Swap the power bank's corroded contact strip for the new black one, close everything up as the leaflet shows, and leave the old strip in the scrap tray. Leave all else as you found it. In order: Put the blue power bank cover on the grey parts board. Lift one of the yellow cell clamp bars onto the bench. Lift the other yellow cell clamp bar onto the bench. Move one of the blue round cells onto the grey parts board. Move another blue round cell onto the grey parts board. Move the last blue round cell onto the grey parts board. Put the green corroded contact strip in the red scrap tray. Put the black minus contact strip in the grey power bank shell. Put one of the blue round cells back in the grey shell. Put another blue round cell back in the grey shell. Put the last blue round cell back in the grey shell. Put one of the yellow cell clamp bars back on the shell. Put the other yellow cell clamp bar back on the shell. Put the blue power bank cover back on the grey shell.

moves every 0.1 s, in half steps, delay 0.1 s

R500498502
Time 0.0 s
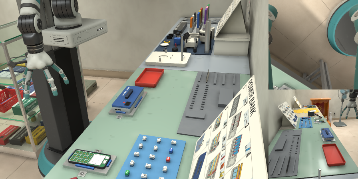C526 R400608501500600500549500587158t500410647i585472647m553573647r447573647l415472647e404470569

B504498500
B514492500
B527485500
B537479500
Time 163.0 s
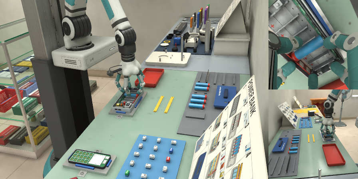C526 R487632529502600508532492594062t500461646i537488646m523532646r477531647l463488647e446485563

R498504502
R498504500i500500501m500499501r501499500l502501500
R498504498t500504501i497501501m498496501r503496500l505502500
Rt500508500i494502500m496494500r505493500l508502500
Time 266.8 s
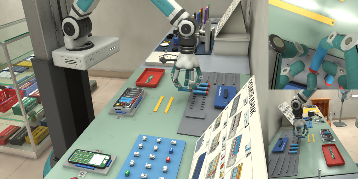C526 R540625516494600495582508557041t500474643i533486646m513519642r477528646l479493642e472498558

R402498502499500506500
R402500506501500506500
R402500508501500506500
R400498506499500506500
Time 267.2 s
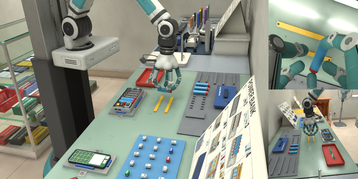C526 R515625517490599494581512557041t500474643i533486646m513519642r477528646l479493642e461491561

R402496506499500506500
R406500508501498506500
R414502509501498506500
R428502508499500506500
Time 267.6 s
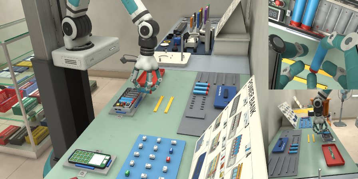C526 R497625519487599494580514558041t500474643i533486646m513519642r477528646l479493642e451486564

R440502505499500506500
R454504500
R468506499
R482504500500500502500
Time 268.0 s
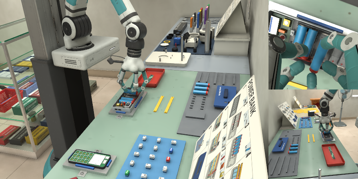C526 R485626519484598493580517558041t500474643i533486646m513519642r477528646l479493642e447485565

hold
hold
hold
hold
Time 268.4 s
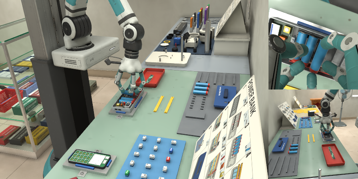C526 R484627519483598493580518558041t500474643i533486646m513519642r477528646l479493642e447485565

hold
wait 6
R498508500
R500514500
R504512498
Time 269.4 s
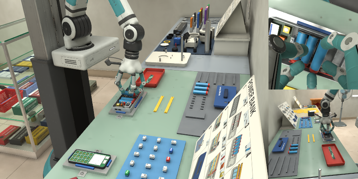C526 R484629519483598493580518558041t500474643i533486646m513519642r477528646l479493642e449485564

R506506498
R502506500497500492500
R496508502495500484500
R492508503494500482500i488507495
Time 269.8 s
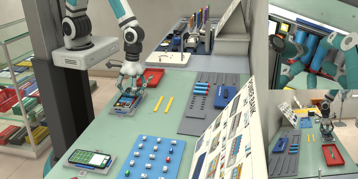C526 R485631519490599491581513557040t500474643i533486646m513519642r477527646l479493642e448485563

R492508501495500484500
R494510502497500490500
R496512502
R498512502
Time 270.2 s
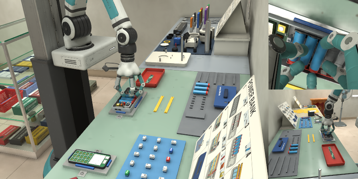C526 R484632519496599489582509557041t500474643i533485646m513519642r476527646l479493642e446485564

R498510500
R498508500
R498508500
hold
R498508500
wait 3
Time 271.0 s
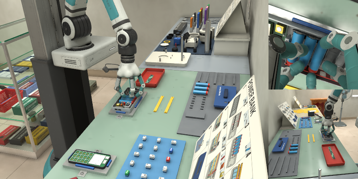C526 R484633519496599489582509557040t500474643i533485646m513519642r476526645l479493642e447485564

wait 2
R498504500t500503499i484510493m498496498r513488494l504501498
R498500500t500507497i478511490m494491495r516483490l510503495
Rt500502499i484509493m498497498r513488493l503501498
Rt500490503i496505498m507509504r505498498l489496504
R498500498t500481506i505502501m514519508r500506501l477493508
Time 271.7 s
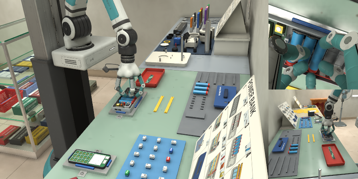C526 R484633519496599489582510557036t500476642i532484645m511515640r476526645l482494640e447485564

Rt500483505i507502501m513518507r499507501l479493507
R498500500i508502501r499508501
Ri508502502r499508502
Ri508502502r498508502
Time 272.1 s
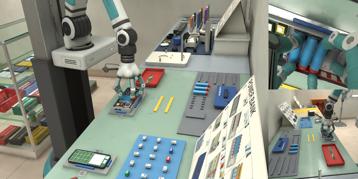C526 R484633519496599489582510557063t500459647i535487645m524533647r477530645l462488647e446485564

Ri508501502r498508502
Ri508500502r497508503
Ri509500502r497508503
Ri509499502r496509503
